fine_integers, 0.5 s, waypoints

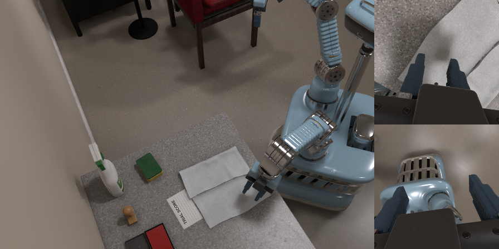R 424 -202 961, 0 0 -100, 0 -100 0, 94. L 241 649 978, 27 25 -93, 95 -21 22, 36. Camera 166 1154 2188, 26 -48 -84, -94 -34 -10
42443,-20185,96121,31405,-1,-20,9400,24089,64907,97752,-23565,-19641,-5872,3586

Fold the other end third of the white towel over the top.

42434,-20199,96126,31412,2,-3,9400,19176,62509,94693,-22416,-22177,-2250,3586
